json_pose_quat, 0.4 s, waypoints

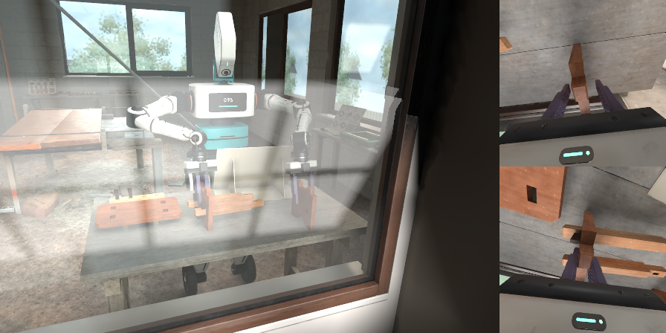R 531 -239 102, 26 -1 -97, -11 99 -4, 20. L 665 165 101, 26 0 -97, 1 100 1, 64. Base. Camera 1807 -562 668, -88 37 -30, 38 93 2
{"right": {"position": [0.531, -0.239, 0.102], "rotation": [0.132, -0.056, 0.990, -0.012], "gripper": 0.020}, "left": {"position": [0.665, 0.165, 0.101], "rotation": [0.132, 0.008, 0.991, 0.002], "gripper": 0.064}, "base": [0.000, 0.000, 0.000]}

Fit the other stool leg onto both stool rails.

{"right": {"position": [0.530, -0.239, 0.102], "rotation": [0.132, -0.055, 0.990, -0.008], "gripper": 0.000}, "left": {"gripper": 0.028}}
